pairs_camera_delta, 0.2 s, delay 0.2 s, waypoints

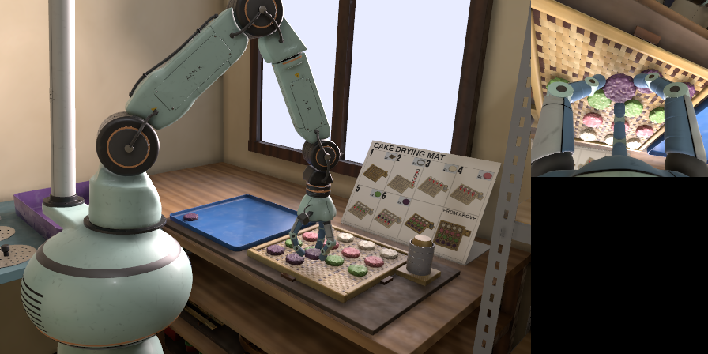R 123 185 1149, -3 96 27, -56 -24 79, 46, tips 0 -31 146, 27 15 147, -27 16 146. Base. Camera 1349, 2 -96 -26

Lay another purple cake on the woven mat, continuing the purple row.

position x=+4 y=+32 z=-16 rotation rx=-0.4 ry=+0.0 rz=-0.1 grip=-15 thumb thumb_x=+0 thumb_y=+8 thumb_z=-2 index index_x=-11 index_y=-6 index_z=-4 middle middle_x=+10 middle_y=-6 middle_z=-3 | base forward=-1 left=+0 turn_left=+0.0
